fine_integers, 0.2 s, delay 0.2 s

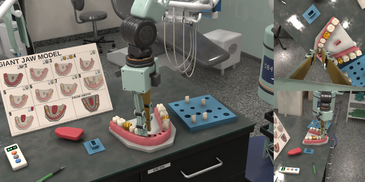R 857 140 81, 0 0 -100, -75 -66 0, 19. Base. Camera 1234 996 689, -35 -83 -45, -91 42 -6
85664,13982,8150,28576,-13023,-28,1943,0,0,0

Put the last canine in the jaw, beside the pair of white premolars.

85647,13971,7308,28602,-13040,7,0,13,1,1
